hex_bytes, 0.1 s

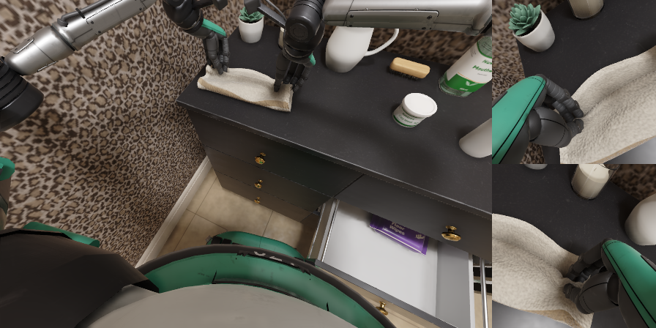R 74 360 410, -25 96 -11, 45 22 87, 1, tips 17 41 122, 21 57 125, 4 57 125, -13 52 122, -28 53 109. L -86 362 489, 6 97 -25, -42 -20 -89, 0, tips 16 -43 123, 21 -57 125, 4 -55 124, -13 -52 122, -28 -54 110. Base. Head 14 55. Camera 1249, -3 90 44, 100 4 0

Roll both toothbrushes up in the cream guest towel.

7FC7DE7CF7CF7FB7F8FFF8008008008037F47F58008008007FF7EC7F58008008008048297CD816806804FFF7FF7F2800800800800800800800800800800800800800800800800800800
